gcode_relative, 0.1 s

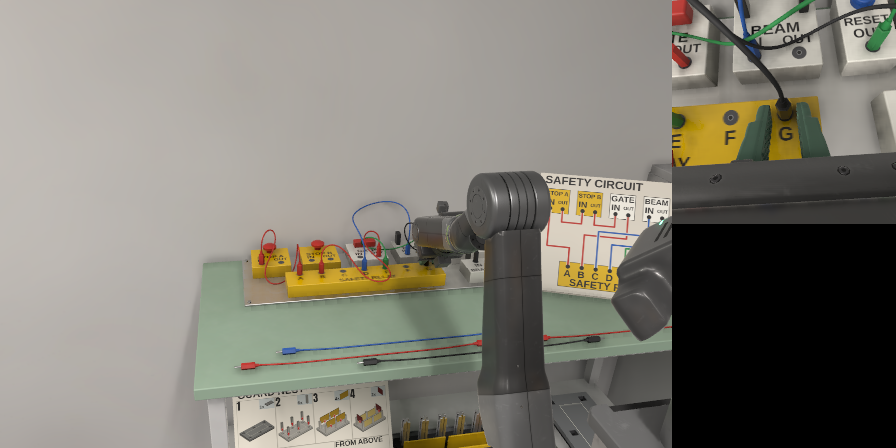R 706 -66 901, 70 0 -71, 0 -100 0, 23. Base. Camera -499 411 1575, 89 -17 -41, -18 -98 2

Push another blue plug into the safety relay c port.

G91 G1 X-0.7 Y0.2 Z1.3 A0.0 B0.1 C0.0 S27.6
